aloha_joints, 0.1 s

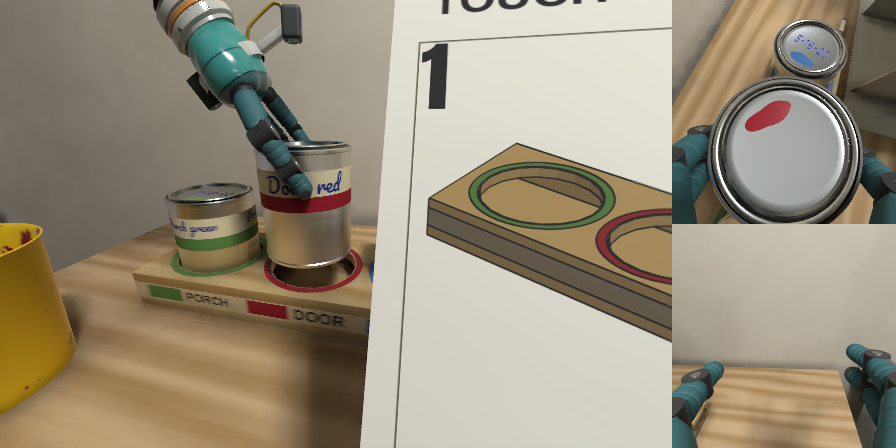R joints 41 57 15 130 61 -82 113, 498 -276 361, 88 33 -34, 35 -94 1, 112, tips 0 -65 145, 12 64 146, -12 64 147. L joints 58 87 -41 125 -80 59 -98, 420 208 164, 27 -47 -84, -86 -50 0, 94, tips 0 57 146, 12 -54 147, -12 -54 147. Torso joints 481. Base. Head 28 22. Camera 190 44 213, 82 44 -37, 47 -88 0
[1.018, 1.520, -0.722, 2.177, -1.389, 1.037, -1.714, 0.75, 0.000, 0.057, 0.146, 0.012, -0.054, 0.147, -0.012, -0.054, 0.147, 0.715, 1.000, 0.259, 2.267, 1.057, -1.423, 1.978, 0.89, 0.000, -0.065, 0.145, 0.012, 0.064, 0.146, -0.012, 0.064, 0.147, 0.481, 0.000, 0.000, 0.000, 0.490, 0.384]

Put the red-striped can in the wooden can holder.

[1.020, 1.521, -0.721, 2.178, -1.388, 1.040, -1.711, 0.63, 0.000, 0.029, 0.145, 0.012, -0.029, 0.146, -0.012, -0.028, 0.145, 0.714, 1.000, 0.259, 2.267, 1.056, -1.423, 1.978, 0.89, 0.000, -0.065, 0.145, 0.012, 0.064, 0.146, -0.012, 0.064, 0.146, 0.481, 0.000, 0.000, 0.000, 0.490, 0.384]
